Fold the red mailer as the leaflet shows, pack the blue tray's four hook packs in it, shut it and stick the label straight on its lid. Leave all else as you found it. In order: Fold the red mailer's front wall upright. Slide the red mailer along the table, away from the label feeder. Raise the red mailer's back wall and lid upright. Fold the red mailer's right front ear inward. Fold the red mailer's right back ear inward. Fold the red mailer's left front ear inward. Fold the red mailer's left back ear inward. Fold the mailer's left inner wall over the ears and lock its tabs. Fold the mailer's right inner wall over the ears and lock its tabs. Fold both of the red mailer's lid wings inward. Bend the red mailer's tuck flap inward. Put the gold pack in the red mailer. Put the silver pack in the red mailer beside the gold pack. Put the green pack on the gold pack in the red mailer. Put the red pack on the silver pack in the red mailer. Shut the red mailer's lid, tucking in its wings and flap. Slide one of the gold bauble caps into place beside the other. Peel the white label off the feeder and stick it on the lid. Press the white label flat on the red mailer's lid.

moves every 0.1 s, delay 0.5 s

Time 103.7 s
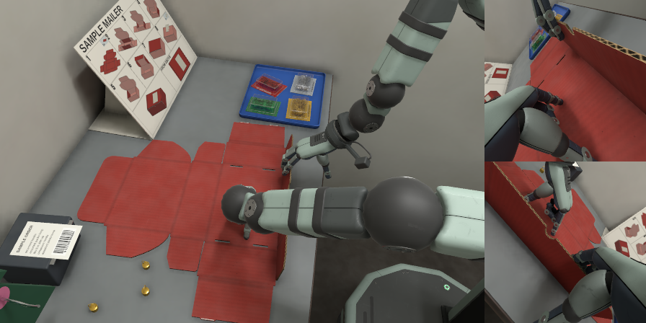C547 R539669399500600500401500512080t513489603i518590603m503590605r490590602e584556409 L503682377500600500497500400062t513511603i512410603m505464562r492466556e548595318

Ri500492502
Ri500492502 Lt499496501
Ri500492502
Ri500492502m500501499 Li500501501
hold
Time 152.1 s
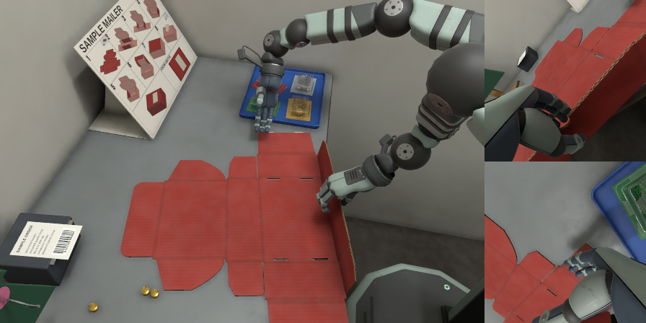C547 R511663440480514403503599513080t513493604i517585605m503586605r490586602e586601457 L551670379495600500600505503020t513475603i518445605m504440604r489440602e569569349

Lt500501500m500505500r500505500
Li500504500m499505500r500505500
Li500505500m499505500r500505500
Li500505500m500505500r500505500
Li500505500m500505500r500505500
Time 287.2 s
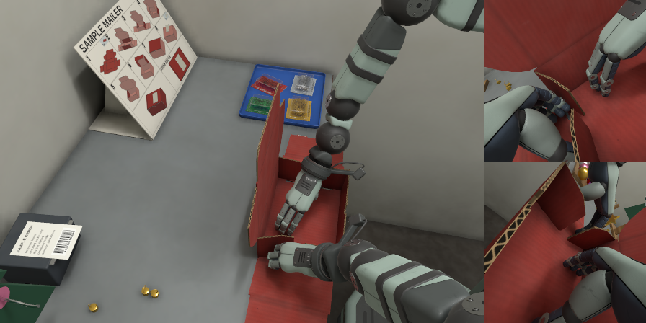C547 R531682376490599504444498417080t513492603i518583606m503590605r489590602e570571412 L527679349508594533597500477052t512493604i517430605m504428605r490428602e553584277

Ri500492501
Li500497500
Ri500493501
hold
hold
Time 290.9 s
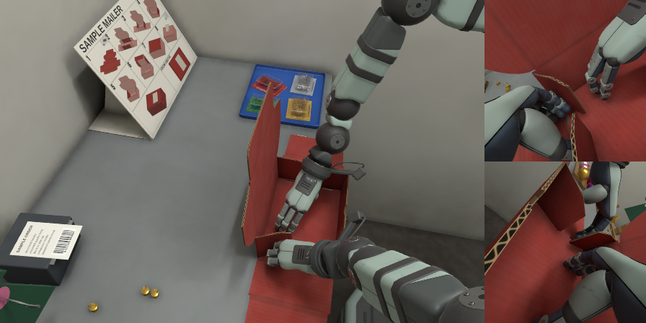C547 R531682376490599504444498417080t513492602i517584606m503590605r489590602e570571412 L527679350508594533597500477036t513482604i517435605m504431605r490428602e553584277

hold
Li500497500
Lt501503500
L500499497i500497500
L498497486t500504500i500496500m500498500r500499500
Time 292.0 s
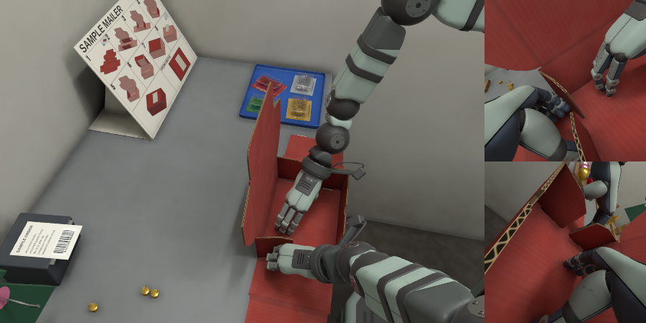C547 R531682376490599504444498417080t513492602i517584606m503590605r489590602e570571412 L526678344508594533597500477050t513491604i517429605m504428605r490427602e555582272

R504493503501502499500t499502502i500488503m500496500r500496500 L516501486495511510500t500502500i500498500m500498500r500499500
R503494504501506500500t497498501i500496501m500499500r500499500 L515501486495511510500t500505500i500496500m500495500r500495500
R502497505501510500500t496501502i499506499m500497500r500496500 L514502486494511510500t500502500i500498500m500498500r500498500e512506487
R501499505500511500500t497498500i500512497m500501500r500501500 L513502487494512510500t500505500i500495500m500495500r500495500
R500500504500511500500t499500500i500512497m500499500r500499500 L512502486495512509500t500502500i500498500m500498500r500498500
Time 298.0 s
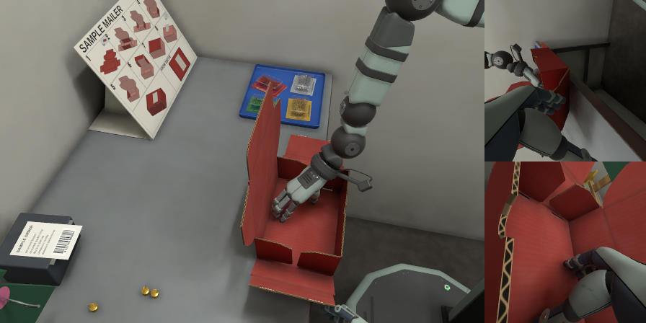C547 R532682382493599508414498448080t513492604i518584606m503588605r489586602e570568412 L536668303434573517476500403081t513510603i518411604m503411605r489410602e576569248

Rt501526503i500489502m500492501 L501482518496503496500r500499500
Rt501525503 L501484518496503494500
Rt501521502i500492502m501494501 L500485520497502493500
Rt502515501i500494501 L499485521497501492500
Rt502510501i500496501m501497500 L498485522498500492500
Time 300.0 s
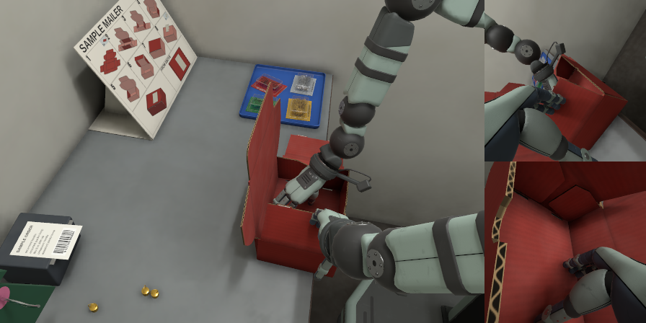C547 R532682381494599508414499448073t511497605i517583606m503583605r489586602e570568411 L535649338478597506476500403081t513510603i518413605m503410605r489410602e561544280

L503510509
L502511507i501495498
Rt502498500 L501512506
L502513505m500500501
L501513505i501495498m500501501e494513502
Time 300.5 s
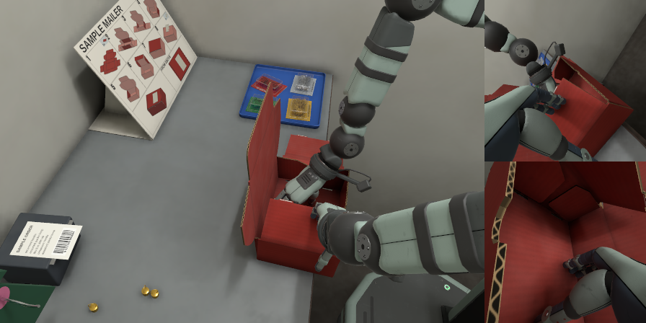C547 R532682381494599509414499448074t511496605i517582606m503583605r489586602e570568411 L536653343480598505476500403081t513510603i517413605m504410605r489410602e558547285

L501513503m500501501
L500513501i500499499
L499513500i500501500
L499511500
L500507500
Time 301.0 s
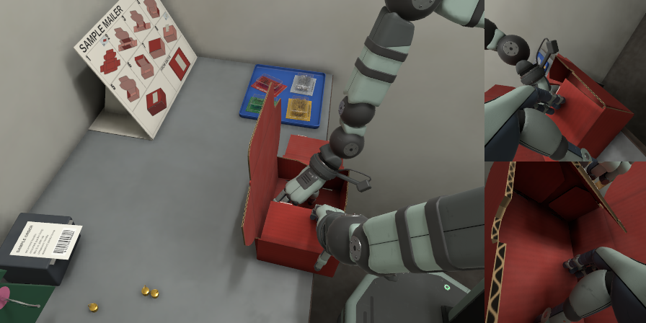C547 R532682381494599508414499448074t511496605i517582606m503583605r489586602e570568411 L537659346480598505476500403081t513510603i518410604m503410605r489410602e555552288

Li500499500
hold
hold
L500501502t500498501i500503501m500502500r500503500
L501503503t500496501i500505501m500505499r500506500
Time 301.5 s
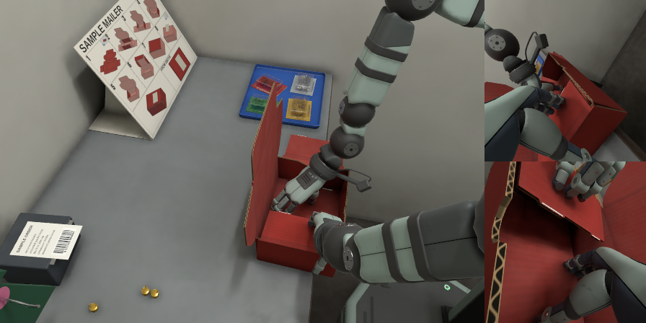C547 R532682381494599508414499448074t511496605i517582606m503583605r489586602e570568411 L537665346480598506476501403081t513510603i518412604m503410606r489410602e553557288

L501504504t500495501
L501504504t500493501i500506501m500505500r500506500
L501504504t500491500i500507500m500506500r500506500
L501504505t500491500i500508500m500507500r500507500
L501504505t500493499i500510500m500509500r500506500
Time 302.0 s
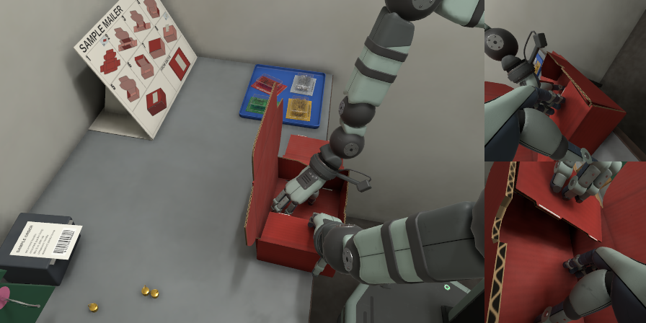C547 R532682381494599509414499448074t511496605i517582606m503583605r489586602e570568411 L537665346480598505476500403081t513509604i518412605m503412605r489413602e553557289

L501504504t500494498i500507500m500506500r500506500
L500505501t500498499i500507500m500505500r500506500
L500506499t500496500i500507500m500505500r500506500
L500507499t500495500i500508500m500505500r500505500
L500507499t500494500m500505500r500505500
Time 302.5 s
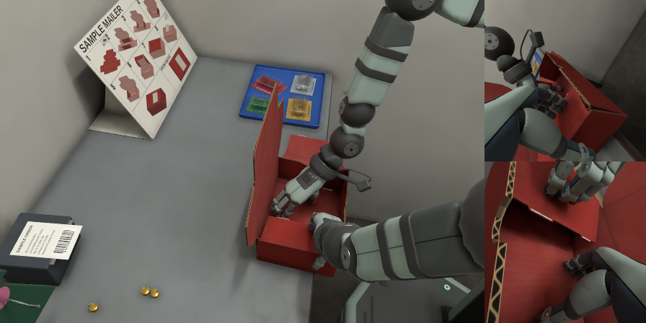C547 R532682381494599508414499448074t511496605i517582606m503583605r489586602e570568411 L538667348480598505476500403063t513497605i518421605m503422605r489423602e552559290

L500507499t500495500i500502500m500499500r500505500
L500506498t500496500i500503501m500501500r500503500
L499506498t500494500i500505501m500501500
L499506498t500494500i500506501m500503500r500501500
L500505498i500506500m500503500r500502500
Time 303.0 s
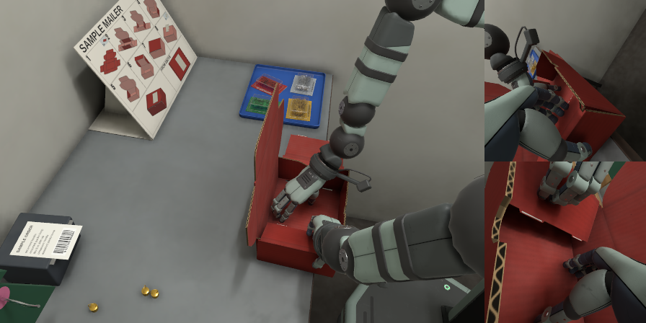C547 R532682381494599508414499448074t511496605i517583606m503583605r489586602e570568411 L538670348480598505476500403050t513490604i517428605m503428605r489431602e551562291

L500505498t500496500i500506500m500503500r500503500
L500504498t500496500i500506500m500504500r500503500
L499504497i500506500r500503500
L499503497t500496499i500506499m500504499r500503500
L499502498i500506499r500504500
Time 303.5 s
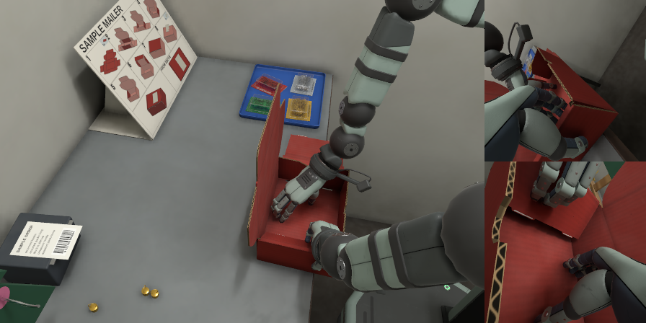C547 R532682381494599508414499448074t511496605i517583606m503583605r489586602e570568411 L537673347480598505476500403040t513483604i517431606m503430605r489434602e550564291

L499502498t500497499i500506499m500503500
L499502497t500498500r500501500
Li500505500m500502500r500501500
Lt500497500i500506500m500502500
Lt500496499i500506499m500503499
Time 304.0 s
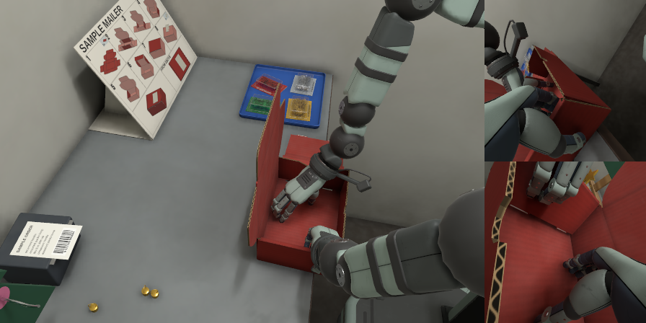C547 R532682381494599508414499448074t511496605i517583606m503584605r489586602e570568411 L537675346480598505476500403030t513478604i517435605m503435605r489438602e550565290

Lt500494499i500507499m500504500
Lt500494499i500508499m500504500r500502500
Lt500494499i500509499m500504500
Lt501494498i500510498m500505499
Lt501492498i500511498m500506499r500502500
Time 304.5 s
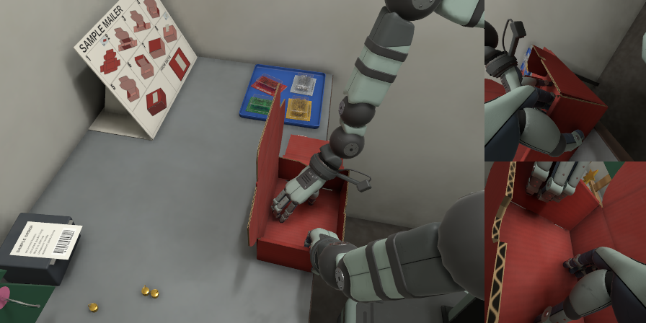C547 R532682381494599508414499448074t511496605i517583606m503584605r489586602e570568411 L537675345480598505476500403025t513475603i517438605m504438605r489439602e550566290

L500501499t501491497i500512498
L499502499t501490496i500512497r500503499
Lt501488496m500506498
Lt501487495i499513496
Lt501486495m500506498
Lt501485494i499514496m500506498
Lt502484494
Lt502483493i500515496m500507498
Lt502482493
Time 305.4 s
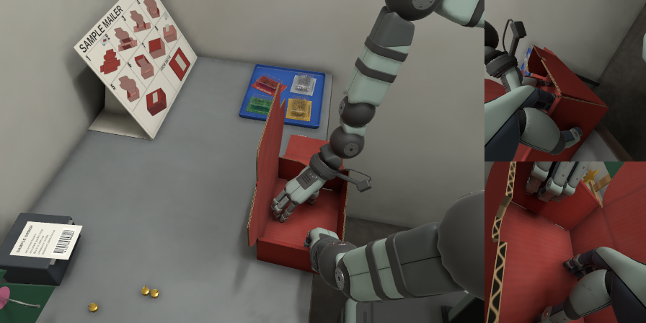C547 R532682382494599508414499448074t511497605i517583606m503584605r489586602e570568411 L537675345480598506475501403018t513471603i517440605m503441605r489442602e550566290

Lt502481492i500516496
Lm501508498
Lt502480491i500517495r501503500
Lt502479491i500518495
Lt503478490i500519494m500509497
Lt503477489r500504499
hold
Lt503475488i499520494m500510497r500505499
hold
Lt503474487i499521493
Lt503473486i499522493m500510497
Lt503472484m500511496r500505499
Lt504471484i498522492
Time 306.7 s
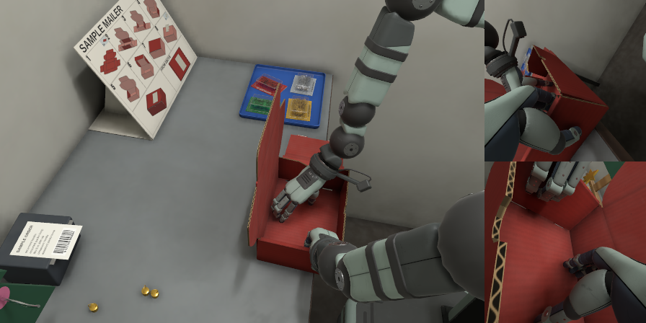C547 R532682381494599508414499448074t511497605i517583606m503584605r489586602e570568411 L537675345480598506475501403017t514471603i518440605m503441605r490442602e550566290

hold
Lt504470483i498522491r500505499
Lt504468481i500524491m501512496
hold
Lr501505499
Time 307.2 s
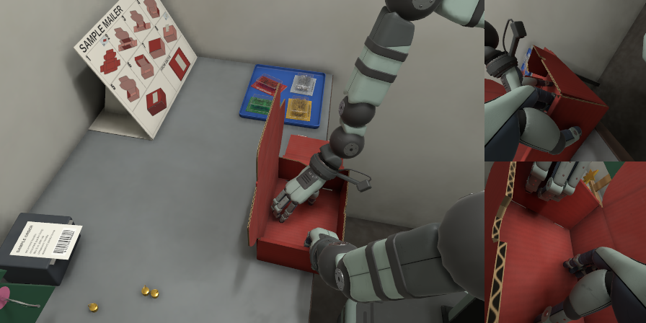C547 R532682381494599509414499448074t511497605i517583606m503584605r489586602e570568411 L537675345480598506475501403015t514470602i519442605m503442605r490443602e550566290

hold
Lt504473483i498519492m500509497r500504499
hold
Lt505472482r500504499
L499501502t506471482
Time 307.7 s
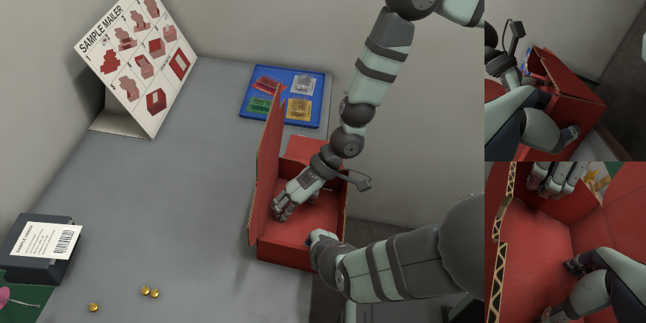C547 R532682381494599509414499448074t511496605i517583606m503584605r489586602e570568411 L536675344480598505475500403008t513467602i519447604m504446604r489446602e550566290

L499502502
L499503502
L498504502
L499505502
L499506502
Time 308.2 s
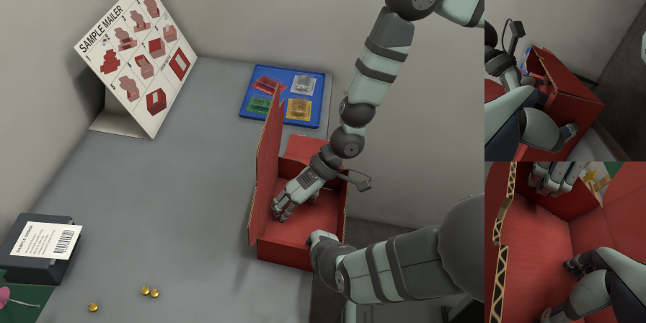C547 R532682382494599509414499448075t511495605i517583606m503584605r489586602e570568411 L537676344480598505475500403003t512465601i514449604m503449604r489448601e550566290

hold
L499506501
hold
hold
L499508502
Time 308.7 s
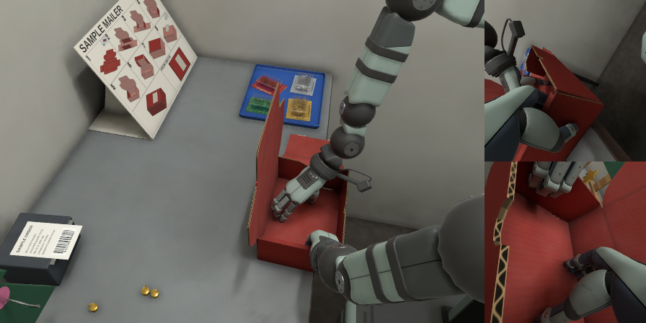C547 R532682382494599509414499448075t511496605i517583606m503584605r489586602e570568411 L537676344480598506475500403003t512465601i514449604m503449603r489448601e550567290

L499510502
L499511501
L499511501
L499511501
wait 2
L499509501
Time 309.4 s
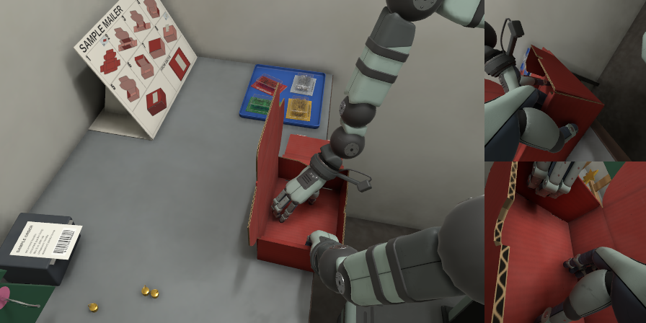C547 R532682382493599509414499448075t511496605i517584606m503584605r489586602e570568411 L537676344480598506475501403003t512465601i514450604m503449603r489449601e550567290

L499508501t504478488i503515494m501505498
Lt501492497i501505499m500502500r500501500
L499508502t500501500i499500500m499500500r500499500
L499506501i499499500m499499500
L499502501i499500500
L500498501
L501497501t500501500i499498500m501498500r500497500
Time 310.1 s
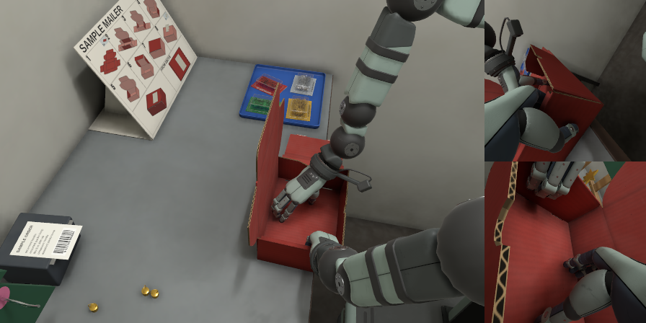C547 R532682382494599509414499448075t511496605i517584606m503584605r489586602e570568411 L537677344480598506475501403004t512466602i516450604m504449603r490449601e550568290

L501497501t500507500i499493500m501493500r500494500
L500497501t500508501i501494500m501495501r500497500
L500497501t500511501i500492500m500493501r500495501
Lt500507502i502495501
L500498500t500508501i501493501m500494501r500493501
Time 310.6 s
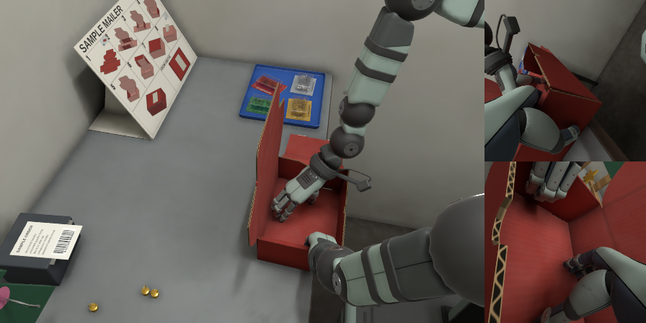C547 R532682382494599508414499448076t511495605i517583606m503584605r489586602e570568411 L536678345480598505476500403008t512468602i514448604m503447603r490447601e549568290

L500497500t500509501i501491501m500492501r500491500
Lt501511501i502489501m500489501r500489500
Li502492500m500493500r500493500
Li502497500m500497500r500496500
Li501501500
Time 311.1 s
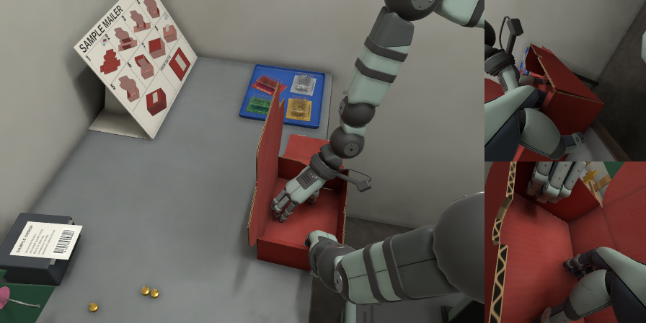C547 R532682382494599508414499448076t511495605i517583606m503584605r489586602e570568411 L536676344480598505476500403029t512480604i515438605m503439604r489440602e550567290

R505508503 L500498501t500502500i501501500r500499500
R505498503500499498500 L500489501500500499500t500503500i500499500m500498500r500498500
R506486504499498498500t502497499i501502499m500502500r500501500 L500478502499500497500t500502500i500499500m500499500
R504474504498498499500t501496499i501503499m500502500r500502500 L500473502499500497500t500504500i500496500m500496500r500496500
R505469505498498499500 L501473502499500497500t500502500i500498500m500498500r500498500
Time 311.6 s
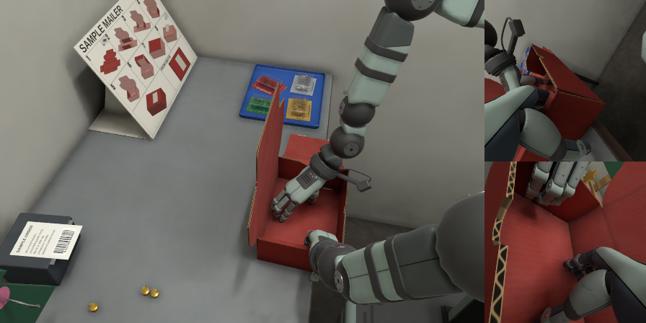C547 R532682382494599509414499448076t511495605i517583606m503584605r489586602e570568411 L536676344480598505476500403049t513491605i517429605m503429605r489430602e550566290

R507468509497496498500t500497499i500505498m500503500r500502500 L501473501499500497500t500505500i500496500m500495500r500495500
R508469514496495497500t500499500i500503499m500501500r500500499 L500475502499499497500t500502500i500498500m500498500r500498500
R509468518496495497500t500498499i500505498m500502500r500502500 L499485507500494498500t500504500i500496500m500496500r500496500e503493497
R510469519497494498500 L497495512500489499500m500498500
R515479520499494503500 L497500513500487499500t500504500i500497500m500497500r500497500
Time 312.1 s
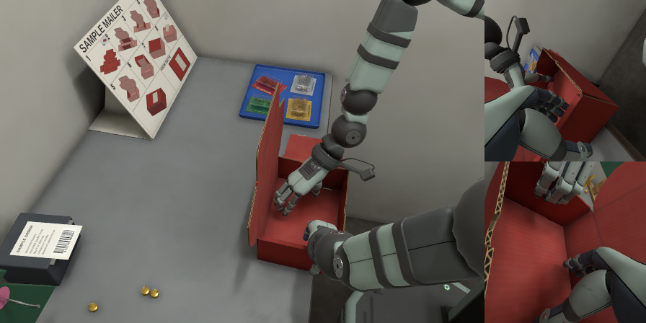C547 R533673383496600506416500446080t513492604i518584606m503587605r489588602e572559414 L536665345484599504476500403055t513494605i517427605m503427605r489427602e553557289

R520492522502494508500t500499500 L498500513500486500500i500498500m500498500r500498500
R523498524504494510500 L498500514500486500500t500503500i500497500m500497500r500497500
R523499525504494511500i500503499 L498500514500486499500t500502500m500497500r500497500
R522500525504494511500 L498500515500486499500t500502500i500498500
R521500525504494511500 L498500515500486500500t500502500i500498500m500497500r500497500
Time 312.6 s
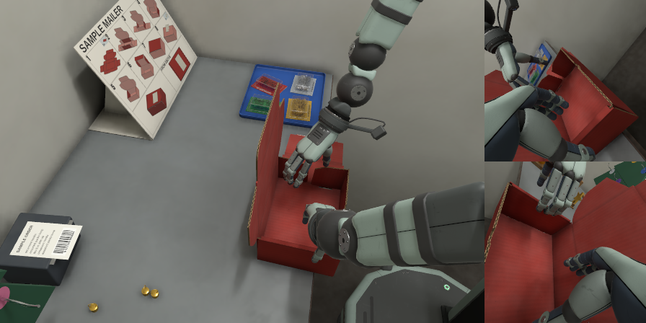C547 R539657392497600501422498437080t513490603i518586605m503589605r489590602e579545425 L534659349487599502489500401064t513499605i518422606m503423605r489422602e554552289

R521500524504494511500 L498501515500487500500t500502500i500498500
R521500524504494511500 L498501515500487500500t500502500i500498500m500498500r500498500
R521500525504494511500 L497500514500486500500t500502500i500498500m500498500r500498500
R521502525505494511500 L497500513500486500500t500502500i500498500m500498500r500498500
R521514523505494509500 L497500513500487499500t500502500i500498500m500498500r500498500
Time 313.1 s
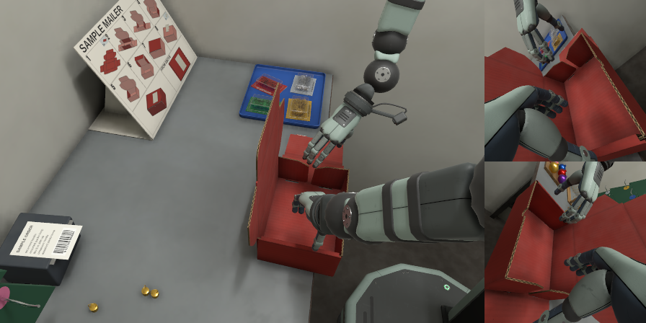C547 R550656405477597507431489429080t513489603i518587605m503589605r489590602e584547440 L533659356489599498516500401071t513503605i518419606m503419605r489418602e553553294

R520525521506494508500 L497502513500487499500
R520529521506494508500 L497510509500491500500
R520530521506494508500 L498518504500496501500
R519530520506494508500 L500522502500498500500
R518529518507494508500 L500522501
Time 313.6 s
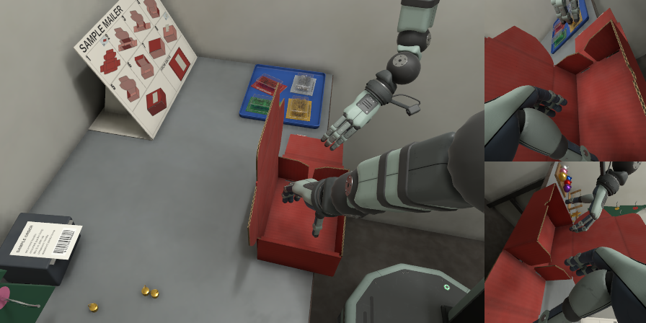C547 R560658419458590511442482421080t513489603i518587605m503589605r489590602e593558460 L531659364491599496540500409078t513506605i518415605m503416605r489415603e552553303

R519528518507494507500 L500521502501499500500
R520528518506494507500 L500521503501498500500e495523505
R520528518506494508500 L499521503500498501500
R518528517506495508500e522532507 L500521503
R511525512505495505500e520524505 L501516502500499500500
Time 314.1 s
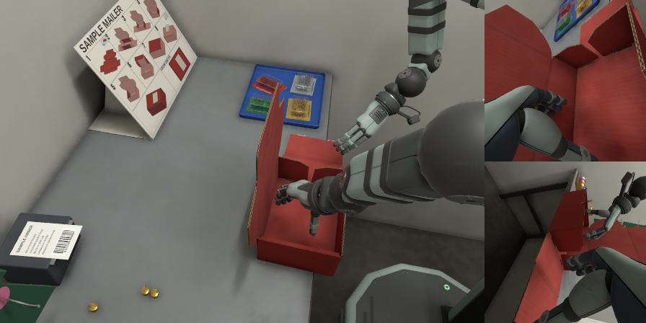C547 R570674430444581515454484413080t513489603i518587605m503589605r489590602e601580471 L530668368491599495549499413079t513507604i518415605m503415605r489415603e549561309

R504522508505496502500 L501510500
R499521504505496501500 L500506498
R496520502504496501500 L500507497
R491513503 L500507498
R487505503 L501507498
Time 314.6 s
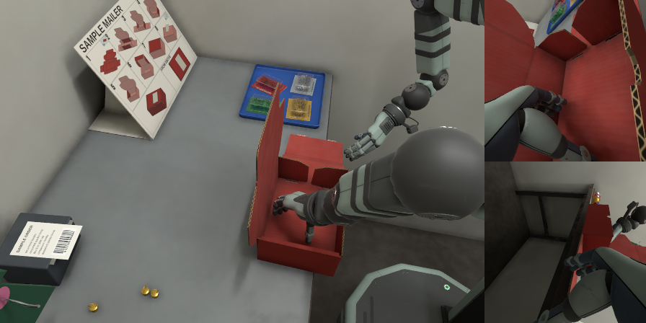C547 R579689440432572517465489407080t513489603i518587605m503589605r489590602e612597475 L530680370491599494551500414079t513507604i518415605m503415605r489415603e548571312

R485501504501500500500 L501507498
R485501504 Lm501498501
R490501502 L501507497
hold
R500499499 Lm500497501
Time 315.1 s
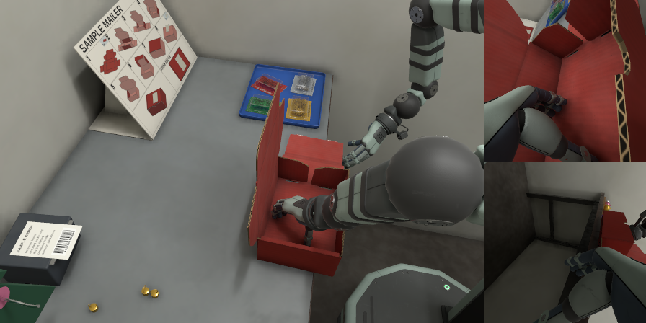C547 R575698442430570517470493405080t513489603i518587605m503589605r489590602e610603472 L529682370490599496552501414079t512507604i518415606m503416605r489415603e547574312

Lt501498500m500496501
R500498500 Li500499499
R499495501 Lt501497501
R499490502500499500500 Lm500496501
R500484502 Lm500495501
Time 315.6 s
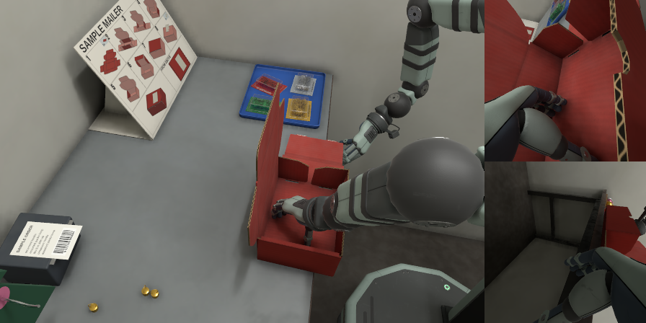C547 R571698443430570518470494405080t513489603i518587605m503589605r489590602e609603472 L529682370490599496552502415079t512508604i518415606m503416605r489415603e547574312

R500479501
R500478500501499500500 Lt501497501
R500479500 Li500500501m500494501
R499479499501499499500
R499478497501499498500
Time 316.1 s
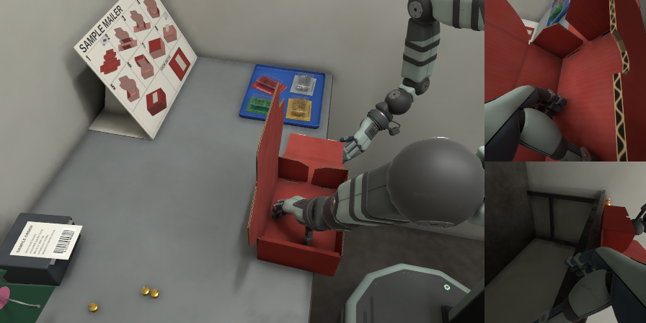C547 R571694444430570517471494405080t513489603i518587605m503589605r489590602e609599473 L529682370490599496552502414080t512507604i518414605m503416605r489415603e547574312

R498478495501498498500r500500499e492475498 Li500501500
R497479494501498498500 Li500501500m501494501
R496479492501498498500 Li500501500
R496479490501499498500
R495480490501499498500r499501500 Lm500493500
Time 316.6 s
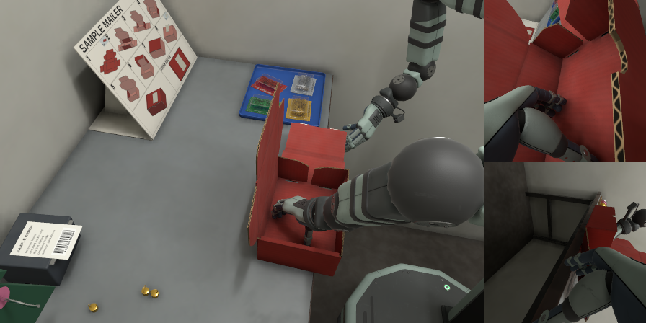C547 R571682444431570517472496404080t513489603i518587605m503589605r490590602e608586475 L529682370490599496552502415079t512507604i518414605m503416605r489415603e547574312

R495481490501498497500
R495480488501497496500
R495480485502497496500
R495481484502497496500r499500500
R495481484502497496500
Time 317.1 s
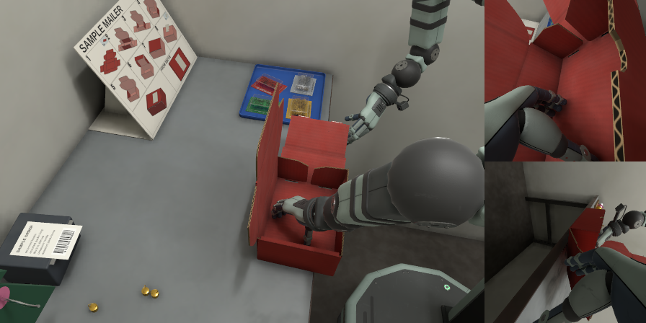C547 R570671440433572517475499403080t513489603i518587605m503589605r490590602e604573473 L529682370490599496552502415079t513506605i518415605m504415606r489415603e547574312

R494483483501498494500r499501500
R492484482499499492500r499501500
R490485481499499492500 Lm500493499
R490485482499499492500
R490487483498500491500
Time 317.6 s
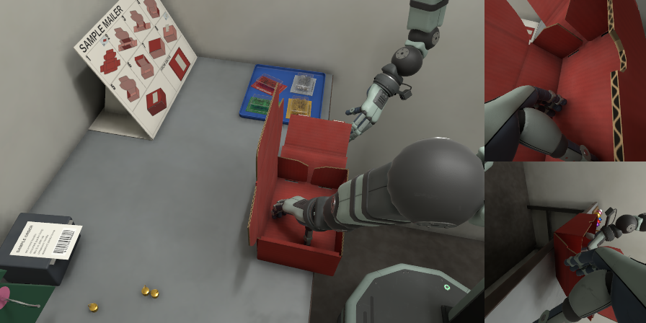C547 R567661433437576515481504402080t513489603i518587605m503589605r490590602e598559465 L529682370490599496552502415079t513506605i518415605m503415606r489415603e547574312

R489490482497502489500m500501500r501500500
R488492482496502489500 Lm501496500
R486492483496502489500 Lm501499500
R486493484496503489500 Lm500499500
R487494485496503490500 Lt500494501i500503501m500503501
